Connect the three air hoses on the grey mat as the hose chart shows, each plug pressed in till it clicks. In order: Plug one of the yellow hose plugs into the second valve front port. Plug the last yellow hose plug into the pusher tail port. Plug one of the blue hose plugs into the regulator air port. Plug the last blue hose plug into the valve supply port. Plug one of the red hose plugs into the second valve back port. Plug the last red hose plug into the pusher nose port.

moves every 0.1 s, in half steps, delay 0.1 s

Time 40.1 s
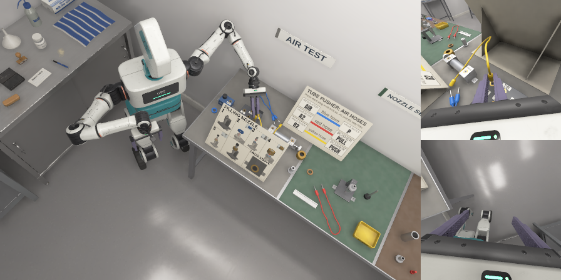C563 R452883432500600500410500456128e379828417 L606907493513560421401500484014e555841603

L500512500495500498500
L500508500
hold
hold
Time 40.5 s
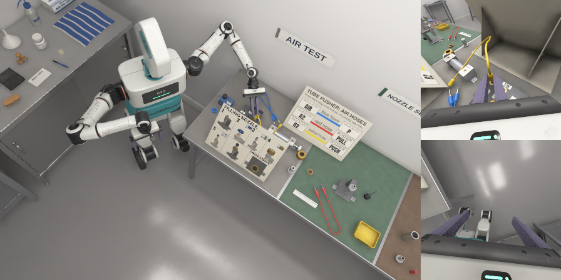C563 R452883432500600500410500456128e379828417 L605909494513558420401500484014e554844604

L501512497
L501518497498500501500
L501522497496500500500
L501522497492500498500
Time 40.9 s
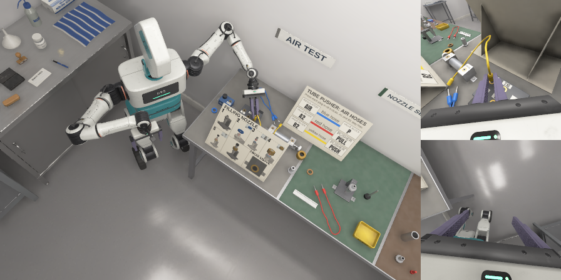C563 R451883432500600500410500456128e379828417 L606910494513557419401500484014e554845604

L501528497493500499500
L501534497496500500500
L502538499
L500532500501500502500
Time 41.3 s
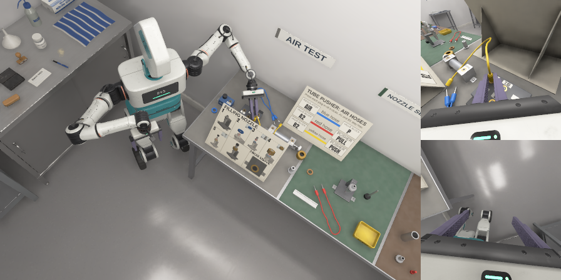C563 R451883432500600500410500456128e379828417 L605913493514551415401500484014e553852606

L501526502498500501500
L501526502498500501500
L501526502506500503500
L502526499514500504500
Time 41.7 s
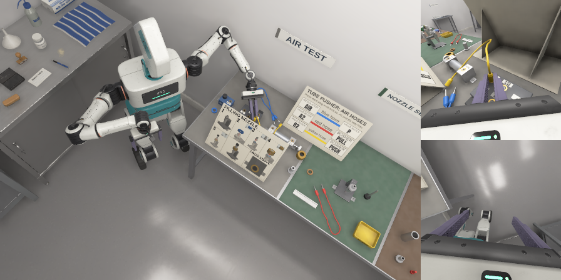C563 R451883432500600500410500456128e379828417 L605914493514547413401500484014e551856606

L502526499514500504500
hold
hold
L501530502505500502500
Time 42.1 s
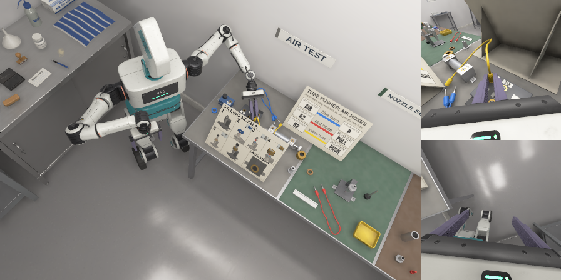C563 R451883432500600500410500456128e379828417 L605914493514550415401500484014e553853606

L501536502503500501500
L501536502506500503500
L501532502512500505500
L502516503521500504500
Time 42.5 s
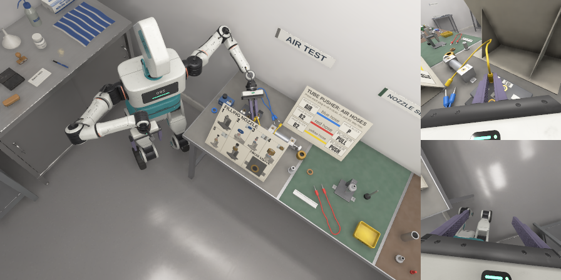C563 R451883432500600500410500456128e379828417 L605914493515549414401500483014e552854606

L500500504526500506510
L500498504519500505505
L501496502
hold
